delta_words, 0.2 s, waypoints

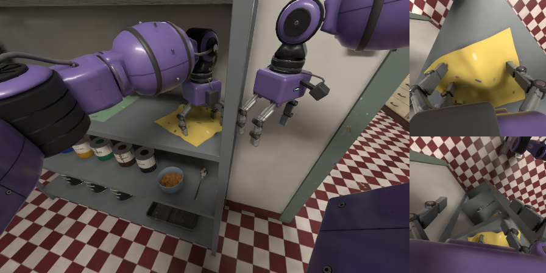R 172 259 349, 0 100 0, -88 0 -48, 128. L -9 309 436, 0 100 1, -81 1 -58, 127. Camera 1231, 0 62 78, 100 0 0

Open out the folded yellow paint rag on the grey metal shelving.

R right 0 tipaway 0 L left 12 down 3 near 6 cw 9 close 1
